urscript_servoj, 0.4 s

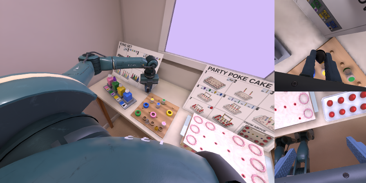R joints 96 87 -70 127 -73 110 -137, 300 -361 293, 0 0 -100, 0 -100 0, 110. L joints 73 49 -83 89 -101 84 -104, 502 273 74, 0 0 -100, 60 -80 0, 20. Torso joints 405. Base. Head 38 46. Camera 93 50 534, 55 43 -72, 62 -79 0
servoj([1.6806, 1.5200, -1.2220, 2.2175, -1.2765, 1.9282, -2.3893]) # right
rq_move(0) # right
servoj([1.2689, 0.8522, -1.4411, 1.5483, -1.7662, 1.4630, -1.8069]) # left
rq_move(210) # left
set_torso([0.405])
set_base([0.000, 0.000, 0.0000])
set_head([0.6638, 0.8043])

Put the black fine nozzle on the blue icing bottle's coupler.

servoj([1.3143, 1.1234, -1.3855, 1.8423, -1.6842, 1.5555, -1.7910]) # left
rq_move(220) # left
set_base([0.000, 0.000, -0.0001])
set_head([0.6616, 0.8040])
